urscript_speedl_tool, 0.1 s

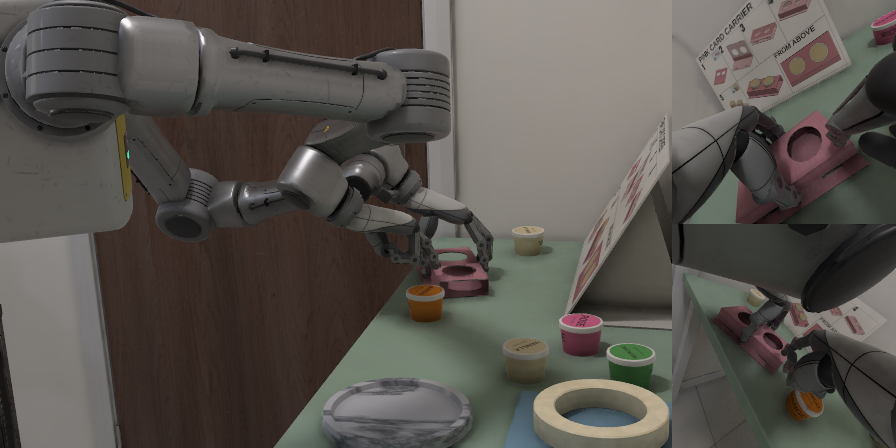R 77 486 1459, 19 98 6, 95 -20 24, 0, tips 27 85 102, 31 113 134, 5 44 71, -11 41 63. L 172 508 1565, 9 100 0, -100 9 0, 78, tips 11 -5 134, 25 -100 136, 7 -99 135, -11 -99 131. Base. Camera 1334, -2 26 97, 100 6 0

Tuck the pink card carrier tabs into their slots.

speedl(in_tool([-0.161, 0.035, -0.087, 0.11, -0.02, 0.08]), a=5) # right
rq_move(255) # right
set_thumb([0.000, 0.000, 0.000]) # right
set_index([0.000, 0.012, -0.004]) # right
set_middle([0.000, 0.000, 0.000]) # right
set_ring([0.000, 0.000, 0.000]) # right
speedl(in_tool([0.000, 0.000, -0.010, 0.00, 0.00, 0.00]), a=5) # left
rq_move(61) # left
set_thumb([0.000, 0.000, 0.000]) # left
set_index([0.000, 0.000, 0.000]) # left
set_middle([0.000, 0.000, 0.000]) # left
set_ring([0.000, 0.000, 0.000]) # left
set_base([0.000, 0.000, 0.00])
